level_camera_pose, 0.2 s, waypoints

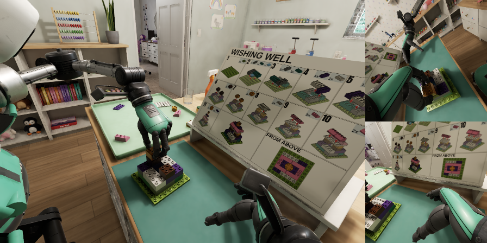R 109 329 233, -49 72 50, 72 0 70, 96, tips 15 -12 123, 21 106 124, 4 106 125, -13 107 122, -28 104 102. L -74 306 376, 1 100 -1, -71 2 70, 26, tips 14 -25 124, 24 -66 125, 6 -67 125, -10 -43 56, -22 -42 51. Camera 393, 2 48 88, 100 -4 0
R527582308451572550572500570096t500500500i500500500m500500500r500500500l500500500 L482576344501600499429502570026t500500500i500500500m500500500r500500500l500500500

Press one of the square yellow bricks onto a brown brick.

R527582308452572549571500570096 L482579344501600499429502570011t503474492i498513496m500511496
